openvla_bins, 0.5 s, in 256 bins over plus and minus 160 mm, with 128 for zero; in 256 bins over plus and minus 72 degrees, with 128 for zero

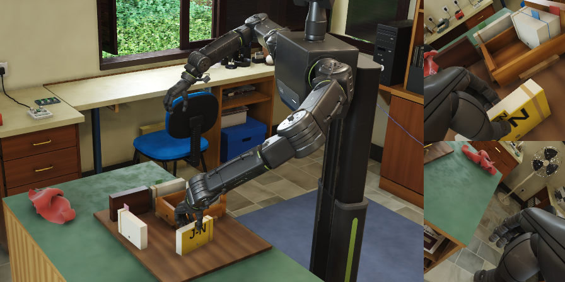R -132 -119 2252, -3 92 38, -87 16 -46, 42, tips 13 12 105, 17 66 106, 3 67 105, -10 67 102, -23 69 92. L -50 241 1691, 14 86 50, 63 31 -71, 19, tips 13 -22 104, 18 -54 106, 3 -53 105, -11 -51 103, -23 -50 92. Base. Camera 1835, 3 -92 -38

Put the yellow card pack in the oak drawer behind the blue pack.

128 128 128 128 128 128 134 128 128 128 128 128 128 128 128 128 128 128 128 128 128 128 129 102 117 128 128 128 13 128 128 128 128 128 128 128 128 128 128 128 128 128 128 128 128 128 128
